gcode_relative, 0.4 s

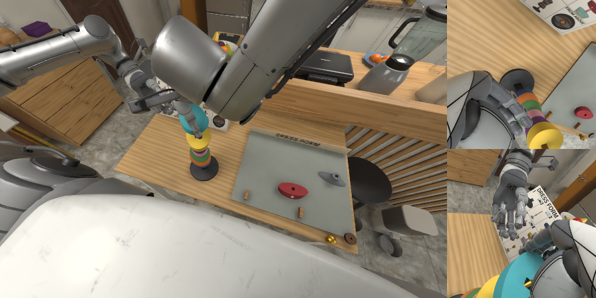R 363 205 342, 1 -2 -100, 75 66 -1, 104, tips 8 -12 132, 25 106 136, 7 109 136, -11 106 132. L 432 314 300, -35 -93 -10, -7 -8 99, 27, tips 14 -24 135, 25 -68 137, 7 -66 137, -11 -43 72. Base. Camera 120 25 656, 49 16 -86, 31 -95 0

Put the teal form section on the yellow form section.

T1 G91 G1 X0.2 Y-0.5 Z-4.6 A0.1 B-0.4 C0.9 S88.8
T1 M100 (ring) 0.0 1.3 -0.2
T2 G91 G1 X0.0 Y0.1 Z0.0 A0.0 B0.0 C0.0 S26.9
